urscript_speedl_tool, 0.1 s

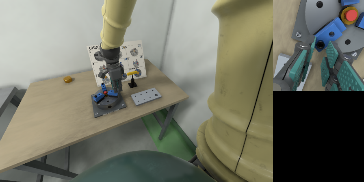R -117 400 443, 0 100 0, -46 0 89, 21. Base. Head -21 44. Camera 523, 0 69 72, 100 0 0

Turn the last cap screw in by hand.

speedl(in_tool([0.001, 0.011, -0.008, 0.01, 0.02, -1.17]), a=5)
rq_move(207)
set_base([0.000, 0.000, 0.00])
set_head([0.00, 0.00])
